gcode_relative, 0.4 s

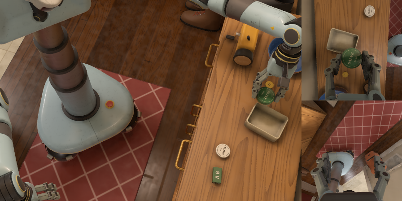R 512 -241 822, -2 0 -100, 0 -100 0, 104. L 559 508 922, 24 -27 -93, -73 -69 1, 54. Camera 787 -3 1847, -37 19 -91, 46 89 0

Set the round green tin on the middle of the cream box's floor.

T1 G91 G1 X-0.1 Y-0.3 Z0.0
T2 G91 G1 X47.0 Y-8.5 Z-20.0 A0.1 B0.0 C-10.8 S44.8
